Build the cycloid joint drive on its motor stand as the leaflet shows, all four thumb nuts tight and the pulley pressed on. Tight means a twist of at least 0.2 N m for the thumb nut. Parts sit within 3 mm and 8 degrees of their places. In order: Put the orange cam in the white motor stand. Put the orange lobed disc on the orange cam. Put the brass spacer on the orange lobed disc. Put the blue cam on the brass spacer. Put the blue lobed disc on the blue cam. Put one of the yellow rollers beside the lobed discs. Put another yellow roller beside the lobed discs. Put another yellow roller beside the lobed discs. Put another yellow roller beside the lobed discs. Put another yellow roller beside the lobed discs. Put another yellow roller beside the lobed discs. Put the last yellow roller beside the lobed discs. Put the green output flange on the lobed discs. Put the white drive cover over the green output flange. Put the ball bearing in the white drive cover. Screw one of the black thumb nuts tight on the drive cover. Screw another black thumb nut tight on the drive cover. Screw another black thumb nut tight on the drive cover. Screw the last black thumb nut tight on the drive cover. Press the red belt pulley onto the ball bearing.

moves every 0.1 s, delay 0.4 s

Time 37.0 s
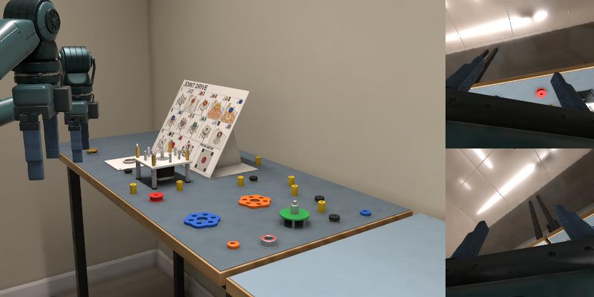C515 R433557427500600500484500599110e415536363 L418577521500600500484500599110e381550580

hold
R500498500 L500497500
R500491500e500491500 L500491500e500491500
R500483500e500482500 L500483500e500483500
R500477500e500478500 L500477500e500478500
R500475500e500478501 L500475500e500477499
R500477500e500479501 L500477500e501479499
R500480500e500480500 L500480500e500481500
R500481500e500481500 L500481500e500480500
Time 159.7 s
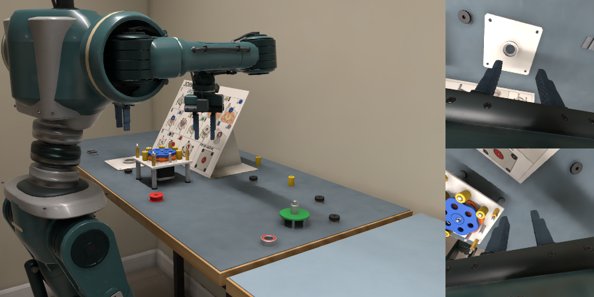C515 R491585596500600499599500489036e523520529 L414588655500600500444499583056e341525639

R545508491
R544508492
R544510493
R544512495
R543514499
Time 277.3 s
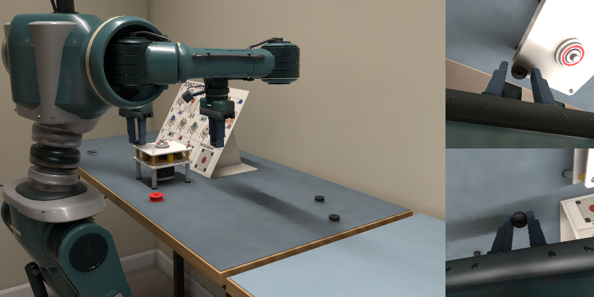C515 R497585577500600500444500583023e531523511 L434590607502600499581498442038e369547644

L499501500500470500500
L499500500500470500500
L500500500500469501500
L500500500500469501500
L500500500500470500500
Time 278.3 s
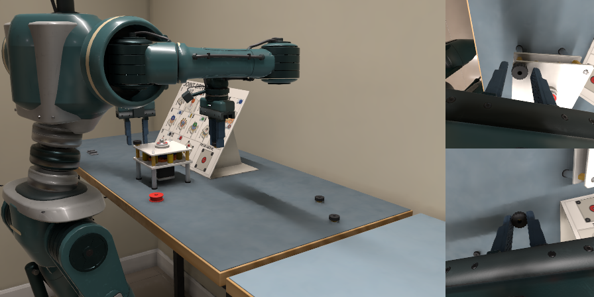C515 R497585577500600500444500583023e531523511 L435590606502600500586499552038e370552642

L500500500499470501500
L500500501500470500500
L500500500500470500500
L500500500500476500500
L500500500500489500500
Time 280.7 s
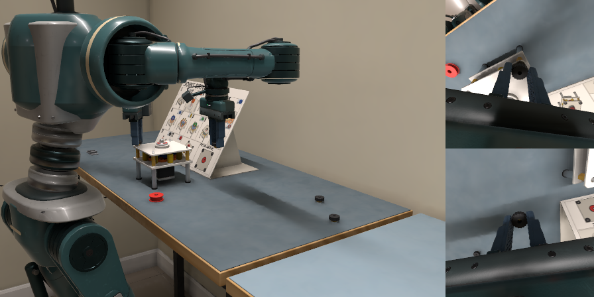C515 R497585577500600500444500583023e531523511 L435590606501600500512500599026e370556640

L500500500500500500497
hold
L500500500500500500497
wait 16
L500500500500509500500
L500500501500524500500
L500500501500535500500
L500500500501539500500
L500500500501540499500
L500500500500539499500
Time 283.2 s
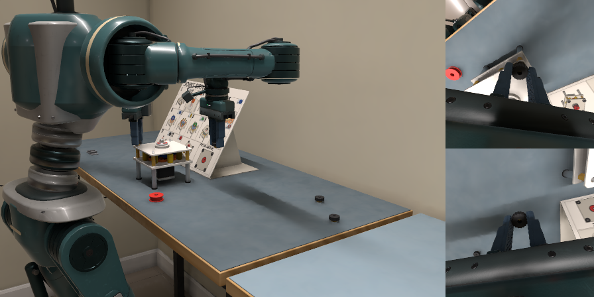C515 R497585577500600500444500583023e531523511 L435590606501600500529500596024e370555641

L500500500500539500500
L500500500500539500500
L500500500500539499500
L500500500500540499500
L500500500501540499500
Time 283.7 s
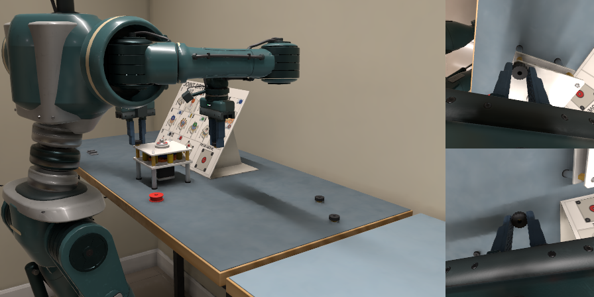C515 R497585577500600500444500583023e531523511 L435590606501600500586499551024e370552642

L500500500501539499500
L500500500500539500500
L500500500500539500500
L500500500500539499500
L500500500500539499500
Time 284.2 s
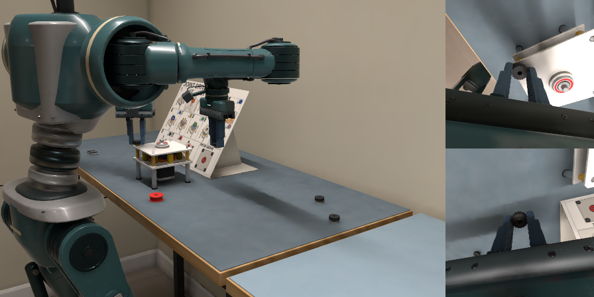C515 R497585577500600500444500583023e531523511 L434590607502600499598498479024e369549643

L500500500500539499500
L500500500500539500500
L500500500500539500500
L500500500500540499500
L500500500500540499497
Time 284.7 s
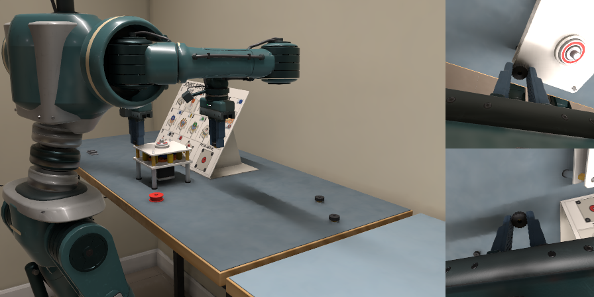C515 R497585577500600500444500583023e531523511 L434590607501600498557498418024e369546644

L500500500500530500500
L500500500500514500500
hold
hold
hold
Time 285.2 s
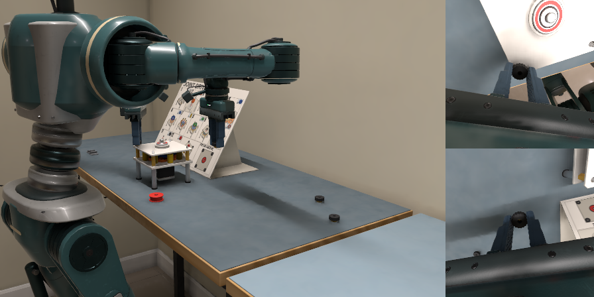C515 R497585577500600500444500583023e531523511 L434590607500600498491498400024e370545645

hold
L500500500500500500514
hold
hold
hold
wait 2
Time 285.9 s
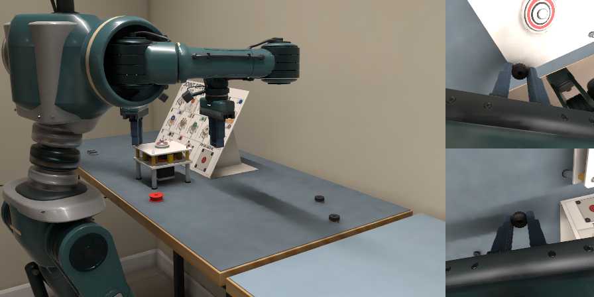C515 R497585577500600500444500583023e531523511 L434590607500600498488498401035e369544645

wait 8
L500500500500493500500
L500500500500481500500
L500500500500472500500
L500500500500470500500
L500500500500470501500
L500500499500470501500
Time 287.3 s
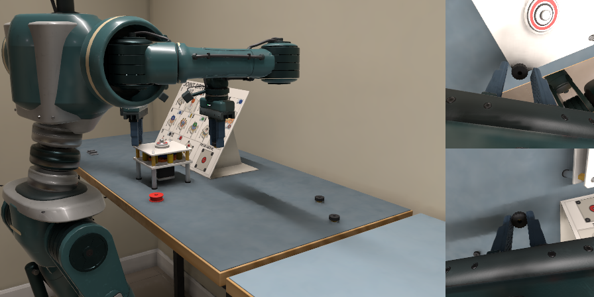C515 R497585577500600500444500583023e531523511 L434590607501600498502498400038e369545645

L500500500500470500500
L500500500500470500500
L500500500500469500500
L500500500500469500500
L500500501500470500500
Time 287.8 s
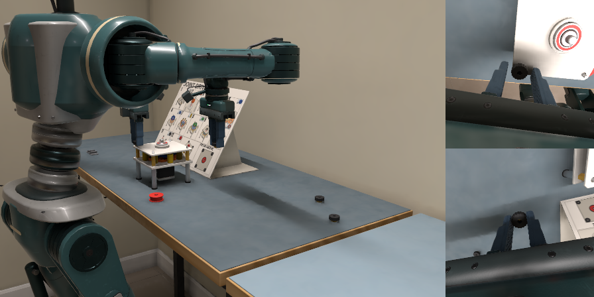C515 R497585577500600500444500583023e531523511 L434590607501600498556498417038e369547644

L500500500499470500500
L500500500499470501500
L500500500500470501500
L500500500500469500500
L500500500500469500500
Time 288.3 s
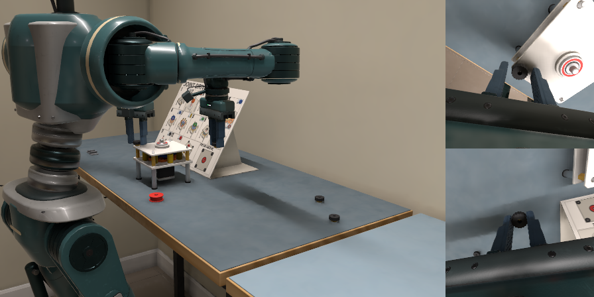C515 R497585577500600500444500583023e531523511 L434590607502600499592497462038e369549643

L500500501500470501500
L501500501500470501500
L501500500500470500500
L500500499500470500500
L499500500500470500500
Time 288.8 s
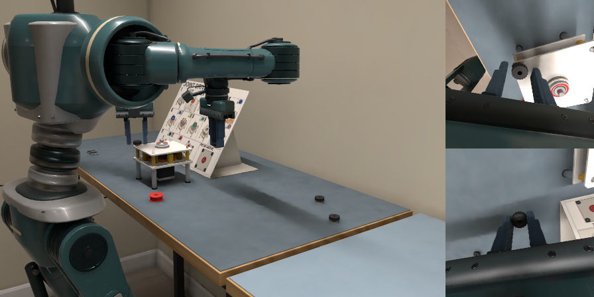C515 R497585577500600500444500583023e531523511 L434590607502600499598498519038e369551642

L499500500500470500500
L500500500500470500500
L500500499500470501500
L500501500499469501500
L500501500500469500500
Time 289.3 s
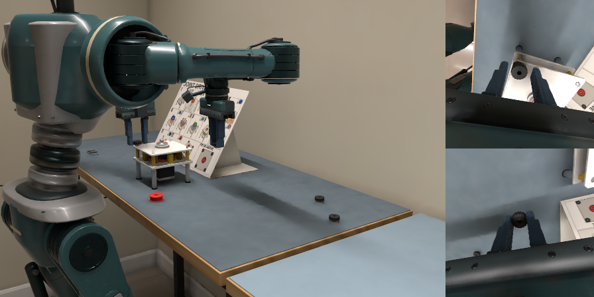C515 R497585577500600500444500583023e531523511 L435590607502600500572499570038e369554641

L500500500500470500500
L500499500500477500500
L500500500500489500500
hold
L500500500
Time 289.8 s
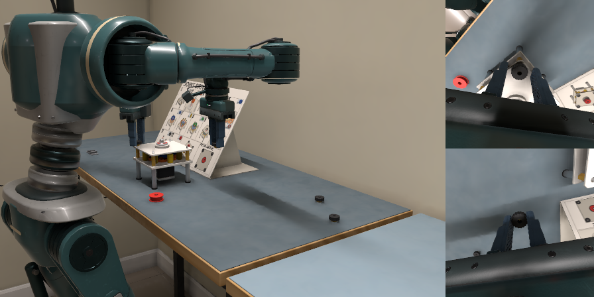C515 R497585577500600500444500583023e531523511 L435590606501600501521499598038e370557640

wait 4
L500500500500500500497
hold
L500500500500500500497
L500500500500500500497
hold
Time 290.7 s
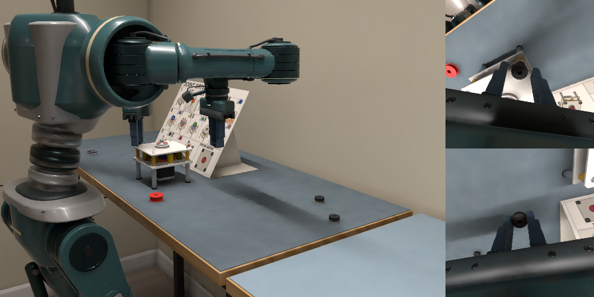C515 R497585577500600500444500583023e531523511 L435590607501600501512499599038e370557640

L500500500500500500497
hold
L500500500500500500497
hold
L500500500500500500497
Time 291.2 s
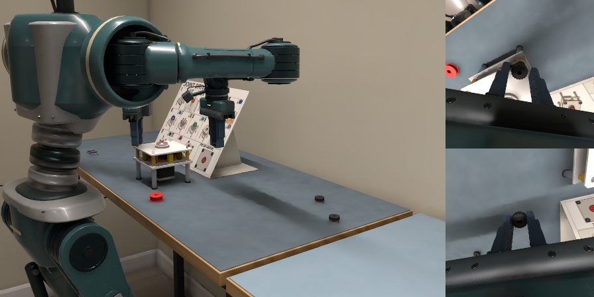C515 R497585577500600500444500583023e531523511 L435590607501600501512499599029e370557640

hold
L500500501500500500497
hold
L500500501500500500497
hold
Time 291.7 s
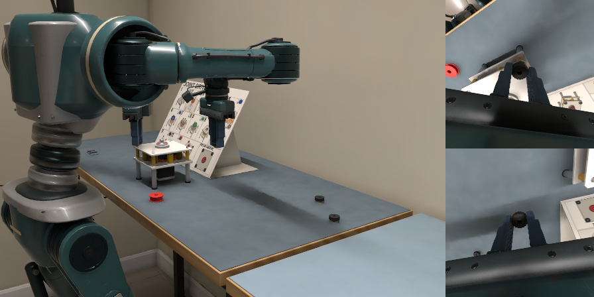C515 R497585577500600500444500583023e531523511 L435590606501600501512499599024e370557640

L500500500500500500497
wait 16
L500500500500509500500
L500500500500525500500
L500500500500535500500
L500500500500539500500
L500500500500539500500
L500500500500539499500
L500500500500539499500
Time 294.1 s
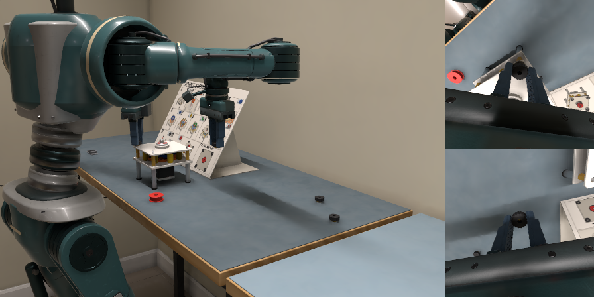C515 R497585577500600500444500583023e531523511 L435590606501600500536499593024e370555640

L500500500501539499500
L500500500501539499500
L500500500500540500500
L500500500500539500500
L500500500500539499500
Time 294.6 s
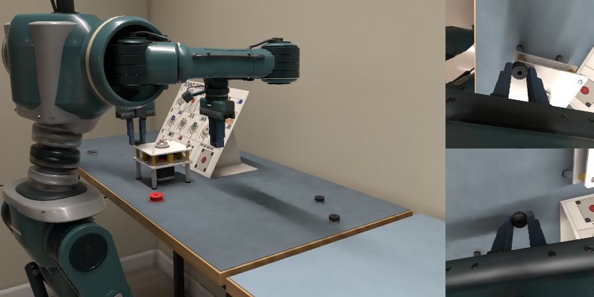C515 R497585577500600500444500583023e531523511 L435590606502600499589499545024e369552642

L500500500500540499500
L500500500500539499500
L500500500500539499500
L500500500500539499500
L500500500500539499500
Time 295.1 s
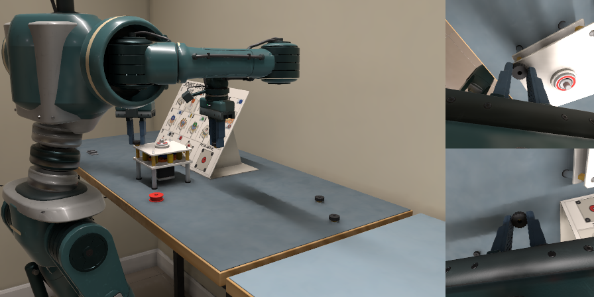C515 R497585577500600500444500583023e531523511 L434590607502600499596498472024e369549643

L500500500500539499500
L500500500500540499500
L500500500500540500497
L500500500500539500500
L500500500500530499500
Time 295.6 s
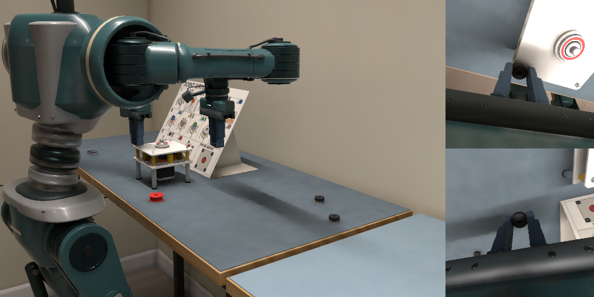C515 R497585577500600500444500583023e531523511 L434590607501600498551497414024e369547644

L500500500500514499500
hold
hold
hold
hold
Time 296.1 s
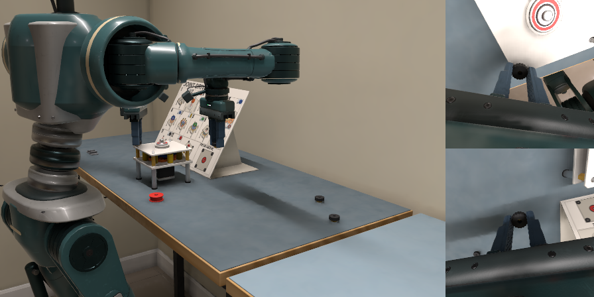C515 R497585577500600500444500583023e531523511 L434590607501600497489497401024e369545644

L500500500500500500515
hold
hold
hold
hold
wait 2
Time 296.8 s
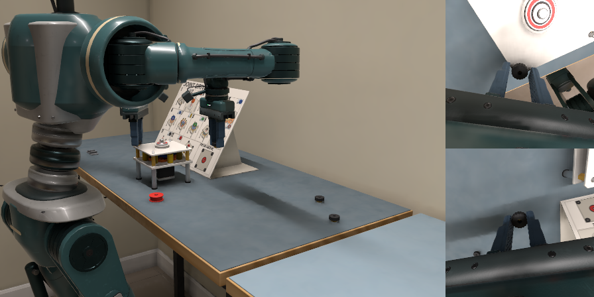C515 R497585577500600500444500583023e531523511 L434590607501600497488497401039e369545644

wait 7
L500500500502500501500
L500501500503496501500
L500501500502478501500
L500500500500458500500
L500500500500449500500
L500500500500447500500
L500500501500447500500
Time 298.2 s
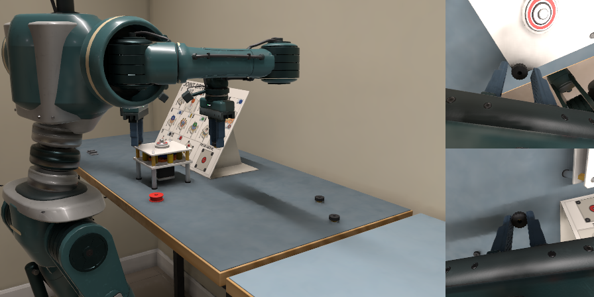C515 R497585577500600500444500583023e531523511 L434591607500600500495500400039e371546644

L500500500500447500500
L500500500500447500500
L500500500500448500500e500503499
L500500500500448500500e501499501
L500500499500447500500e501501500
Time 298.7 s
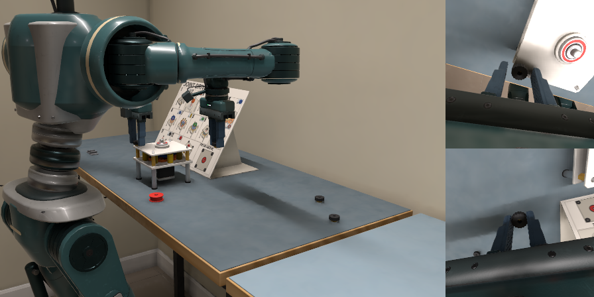C515 R497585577500600500444500583023e531523511 L434591607500600500580500440039e370549643

L500500499500447500500e500504498
L500500500500447500500e500498500
L500500501500447500500e500496501
L500500501500447500500
L500500500499447500500
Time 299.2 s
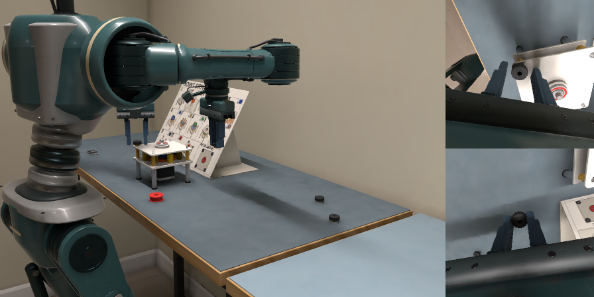C515 R497585577500600500444500583023e531523510 L435591606500600500594500534039e370551642

L500500499499447500500e500498501
L500500500500447500500e501495502
L500500500500447500500
L500500499500447500500
L500500500500447500500e501497501
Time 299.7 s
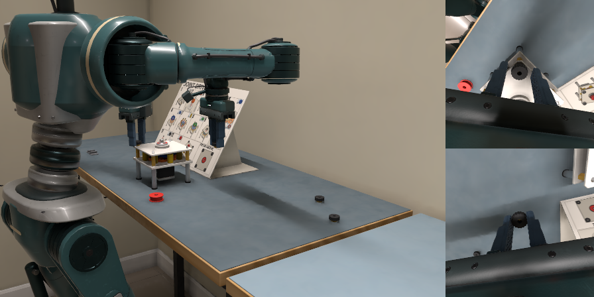C515 R497585577500600500444500583023e531523511 L435591606501600500521500598039e370551643

L500500501500447500500e500495502
L500500501500447500500e500502499
L500500499500447500500e500501499
L500500500500447500500e500497501
L500500500500447500500
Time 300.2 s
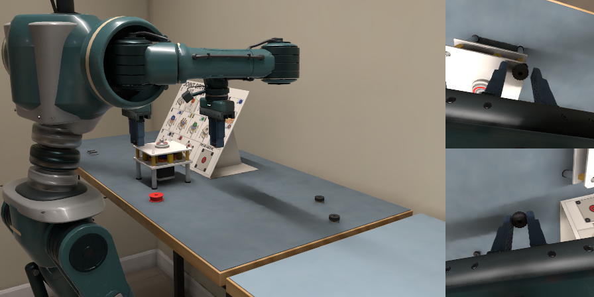C515 R497585577500600500444500583023e531523511 L435591607500600501428500570039e370550643

L500500500500451500500
L500500500500470500500
L500500500500489500500
L500500500
hold
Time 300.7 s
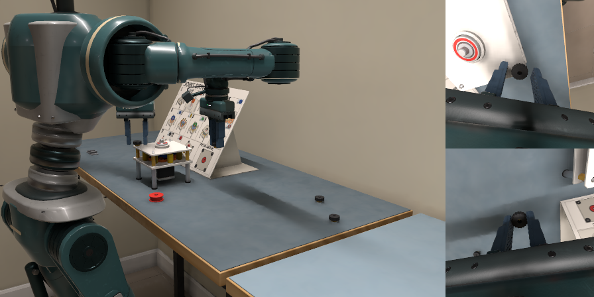C515 R497585577500600500444500583023e531523511 L435591607500600500403500477039e371552642

L500500500500501500497
hold
L500500500500500500497
L500500500500500500497
hold
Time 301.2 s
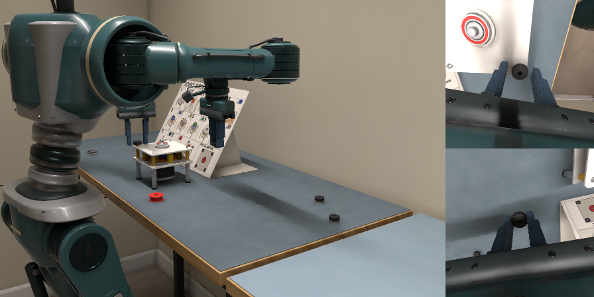C515 R497585577500600500444500583023e531523511 L435591607500600500408500460038e371552642

L500500500500500500497
hold
L500500500500500500497
hold
L500500500500500500497
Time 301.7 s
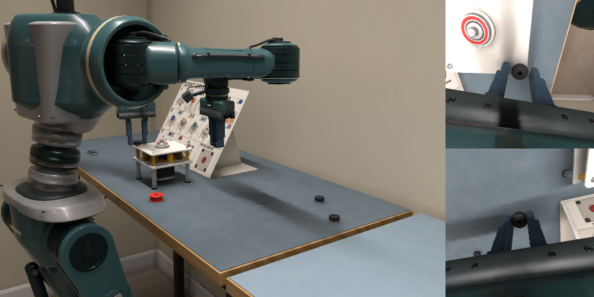C515 R497585577500600500444500583023e531523511 L435591607500600500408500461030e371552642

hold
L500500500500500500497
hold
hold
hold
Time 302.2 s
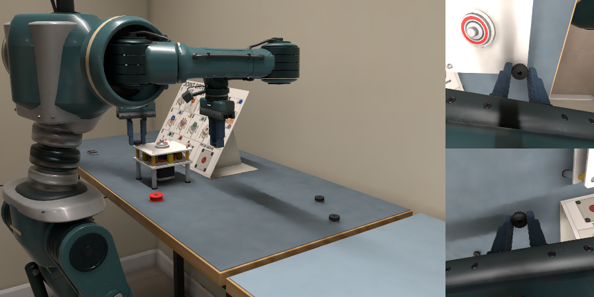C515 R497585577500600500444500583023e531523511 L435591607500600500408500461025e371552642

hold
L500500500500508500500
L500500500500522500500
L500501500500532500500
L500501500500535500500
L500501500500535500500
L500501500500535500500
L500501500499535500500
L500501500499535500500
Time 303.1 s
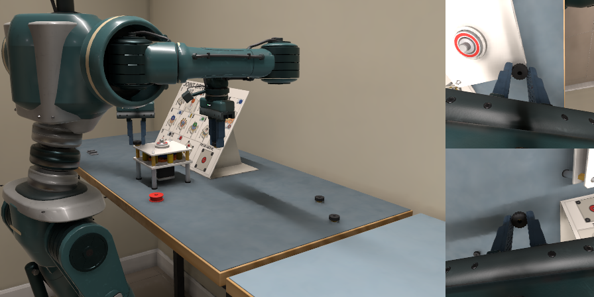C515 R497585577500600500444500583023e531523511 L435591607500600501400500501025e370551642

L500501500500534500500
L500501500500534500500
L500500500500535500500
L500500500500535500500
L500501500500535500500
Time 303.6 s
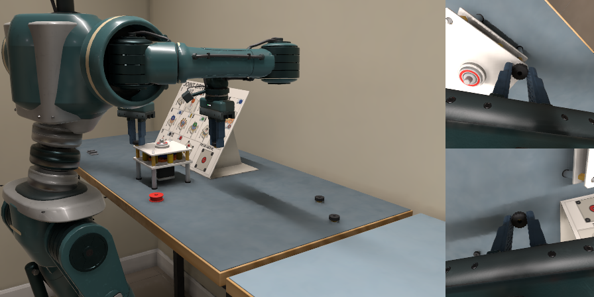C515 R497585577500600500444500583023e531523511 L435591607500600500422500563025e370549643

L500501500500535500500
L500501500500535500500
L500501500500535500500
L500501500500534500500
L500500500500534500500
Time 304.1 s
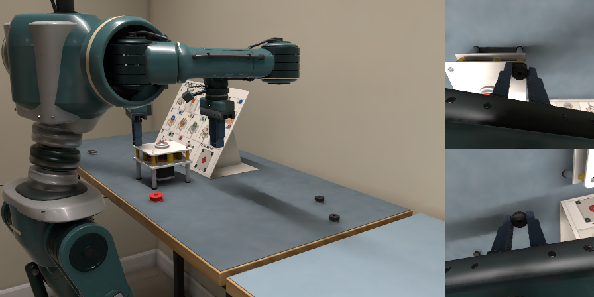C515 R497585577500600500444500583023e531523511 L435591607500600500478500597025e370547644

L500501500500535500500
L500501500500535500500
L500500500500535500500
L500500500500535500500
L500501500500535500500
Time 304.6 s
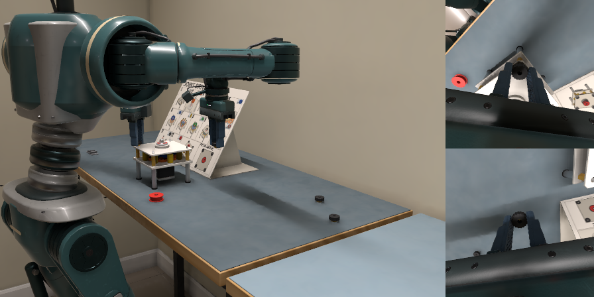C515 R497585577500600500444500583023e531523511 L435591606500600500542500591025e370545645

L500501500500535500500
L500501500500535500500
L500501500500535500500
L500501500500535500500
L500501500500535500500
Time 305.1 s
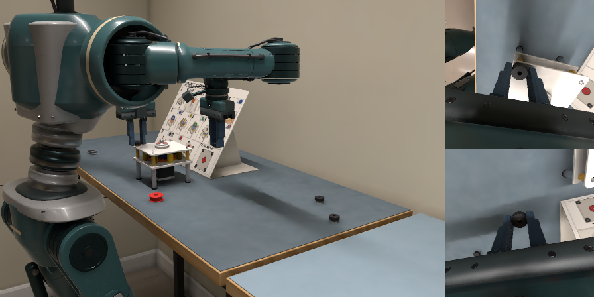C515 R497585577500600500444500583023e531523511 L435591606500600500589500545025e370543645

L500500500500535500500
L500500500500535500500
L500501500500529500500
L500500500500494500500
hold
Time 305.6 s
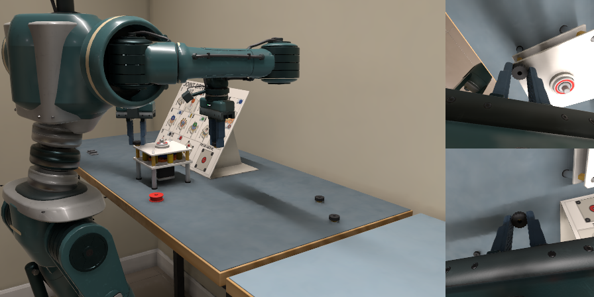C515 R497585577500600500444500583023e531523511 L434591607500600500598500480025e371542646

hold
hold
hold
L500500500500500500493
hold
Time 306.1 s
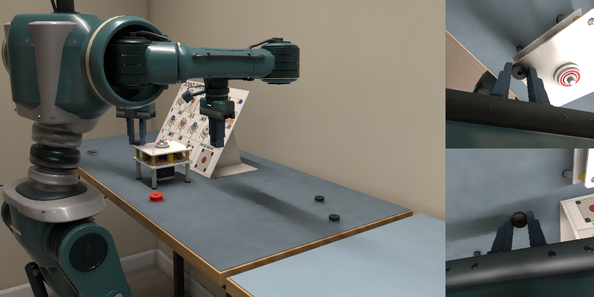C515 R497585577500600500444500583023e531523511 L434591606500600500596500472025e371542646

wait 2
L500500500500501500500
L500500500500502500500
L500500501500502500500
L500500501500502500500
L500500501500503500500
L500500501500503500500
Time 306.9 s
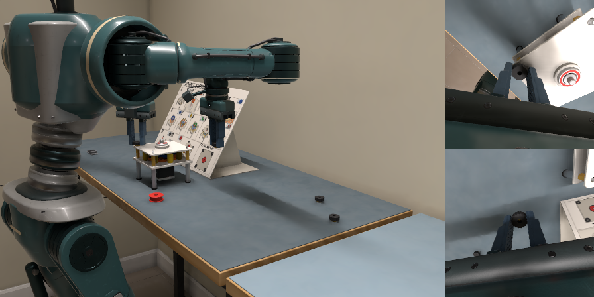C515 R497585577500600500444500583023e531523511 L434591606500600500596500471025e371542646

L500500501500502500500
L500500500500502500500
L500500500500503500500
L500500500500503500500
L500500500500503500500
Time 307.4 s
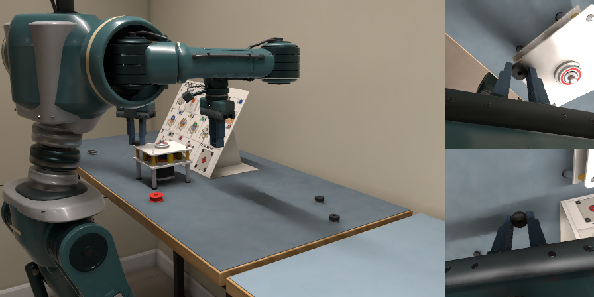C515 R497585577500600500444500583023e531523511 L434591607500600500594500467025e371542646

L500500500500503500500
hold
L500500500500502500500
L500500500500503500500
L500500500500503500500
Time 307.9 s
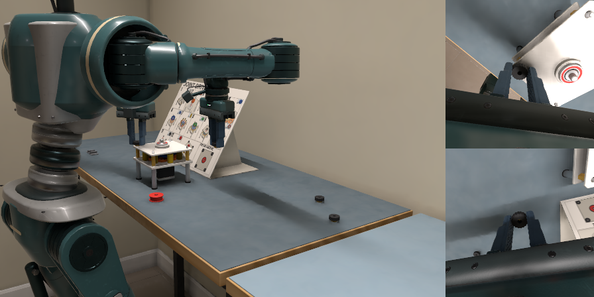C515 R497585577500600500444500583023e531523511 L434591607500600500593500463025e371541646

L500500500500503500500
L500500500500503500500
L500500500500503500500
L500500500500503500500
hold
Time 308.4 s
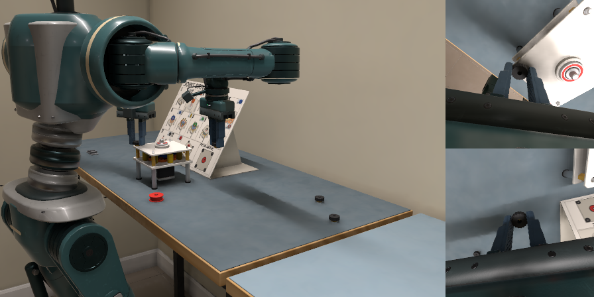C515 R497585577500600500444500583023e531523511 L434591607500600500591500459025e371541646

L500500500500502500500
L500500500500503500500
L500500500500503500500
L500500500500503500500
L500500500500503500500
